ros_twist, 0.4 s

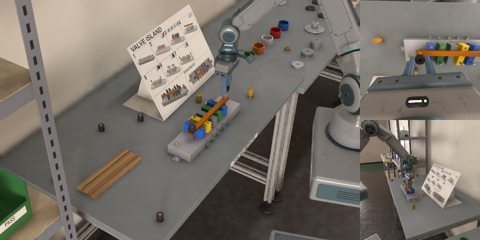R 487 -224 130, 0 0 -100, 24 97 0, 26. Base. Camera 297 1271 1148, 18 -77 -62, -97 -23 0

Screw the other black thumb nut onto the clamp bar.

twist: {linear: {x: 0.000, y: -0.001, z: -0.011}, angular: {x: 0.00, y: 0.00, z: 0.00}}
gripper: {position: 0.000}
cmd_vel: {linear: {x: 0.000, y: 0.000}, angular: {z: 0.000}}
